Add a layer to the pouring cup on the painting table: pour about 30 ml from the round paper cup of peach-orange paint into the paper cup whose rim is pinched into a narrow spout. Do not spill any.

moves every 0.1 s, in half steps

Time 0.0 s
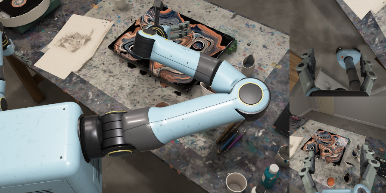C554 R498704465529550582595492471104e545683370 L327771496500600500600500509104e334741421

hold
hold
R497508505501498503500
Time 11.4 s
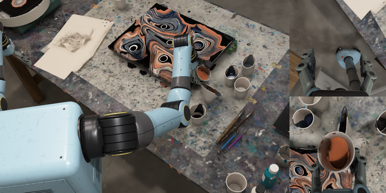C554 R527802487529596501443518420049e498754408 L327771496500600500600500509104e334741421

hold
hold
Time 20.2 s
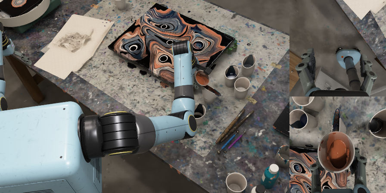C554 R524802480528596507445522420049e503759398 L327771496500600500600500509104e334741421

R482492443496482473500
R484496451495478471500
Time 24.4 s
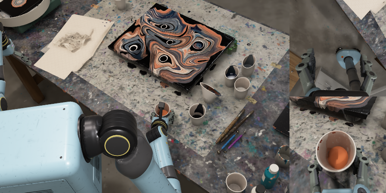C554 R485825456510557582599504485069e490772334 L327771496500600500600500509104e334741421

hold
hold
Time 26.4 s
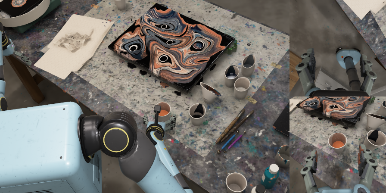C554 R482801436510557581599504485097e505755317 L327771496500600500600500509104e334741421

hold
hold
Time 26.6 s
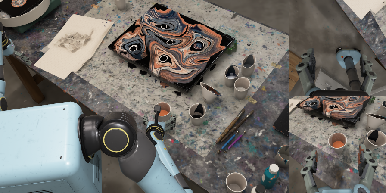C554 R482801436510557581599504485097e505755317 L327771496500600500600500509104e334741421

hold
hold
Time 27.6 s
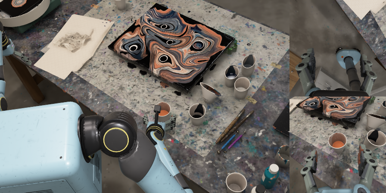C554 R482801436510557581599504485097e505755317 L327771496500600500600500509104e334741421

hold
hold
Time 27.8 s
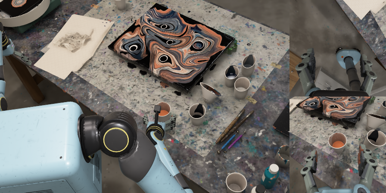C554 R482801436510557581599504485097e505755317 L327771496500600500600500509104e334741421

hold
hold
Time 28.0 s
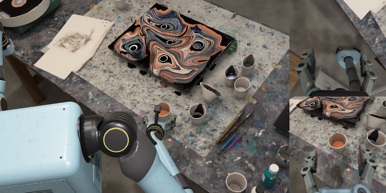C554 R482801436510557581599504485097e505755317 L327771496500600500600500509104e334741421

hold
hold
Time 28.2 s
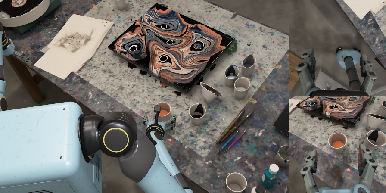C554 R482801436510557581599504485097e505755317 L327771496500600500600500509104e334741421

hold
hold
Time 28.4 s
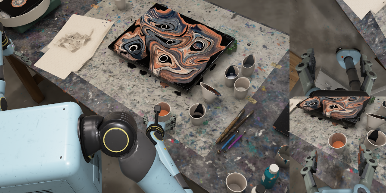C554 R482801436510557581599504485097e505755317 L327771496500600500600500509104e334741421

hold
hold
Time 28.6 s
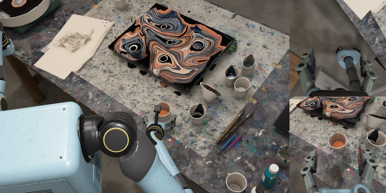C554 R482801436510557581599504485097e505755317 L327771496500600500600500509104e334741421

hold
hold
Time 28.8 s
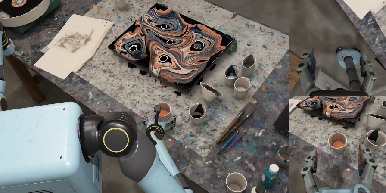C554 R482801436510557581599504485097e505755317 L327771496500600500600500509104e334741421

hold
hold
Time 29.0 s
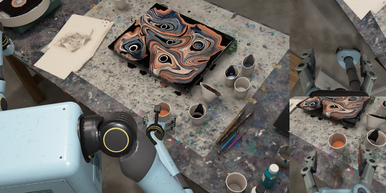C554 R482801436510557581599504485097e505755317 L327771496500600500600500509104e334741421

hold
hold
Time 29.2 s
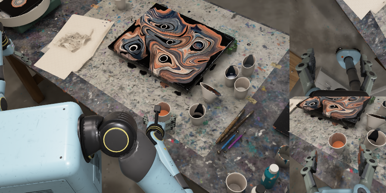C554 R482801436510557581599504485097e505755317 L327771496500600500600500509104e334741421

hold
hold
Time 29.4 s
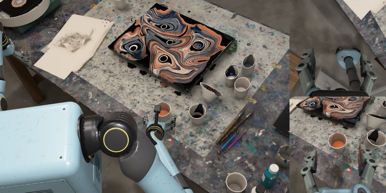C554 R482801436510557581599504485097e505755317 L327771496500600500600500509104e334741421

hold
hold
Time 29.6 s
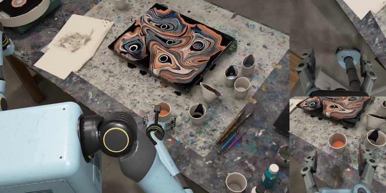C554 R482801436510557581599504485097e505755317 L327771496500600500600500509104e334741421

hold
hold
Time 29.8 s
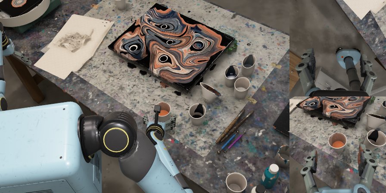C554 R482801436510557581599504485097e505755317 L327771496500600500600500509104e334741421

hold
hold
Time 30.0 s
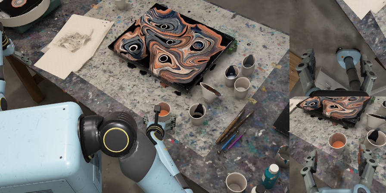C554 R482801436510557581599504485097e505755317 L327771496500600500600500509104e334741421

hold
hold
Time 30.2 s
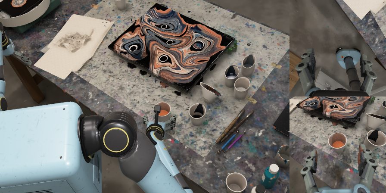C554 R482801436510557581599504485097e505755317 L327771496500600500600500509104e334741421

hold
hold
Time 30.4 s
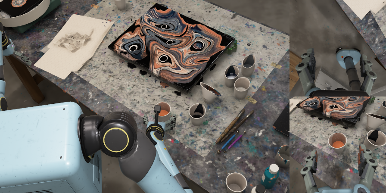C554 R482801436510557581599504485097e505755317 L327771496500600500600500509104e334741421

hold
hold
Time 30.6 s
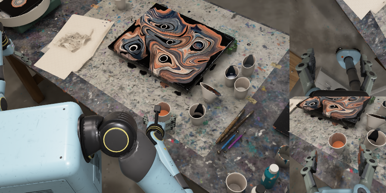C554 R482801436510557581599504485097e505755317 L327771496500600500600500509104e334741421

hold
hold
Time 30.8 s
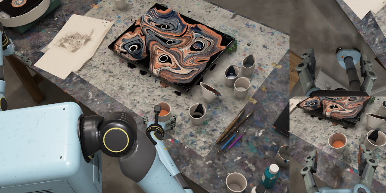C554 R482801436510557581599504485097e505755317 L327771496500600500600500509104e334741421

done
